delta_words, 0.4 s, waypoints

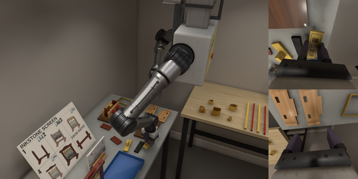R 152 985 1497, 0 100 0, -93 0 37, 78. L 96 1068 1086, 0 100 0, 79 0 -61, 29. Base. Camera 1114, 0 53 85, 100 0 0

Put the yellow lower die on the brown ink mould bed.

R right 0 L left 1 up 12 away 110 ccw 8 close 29 B500500500
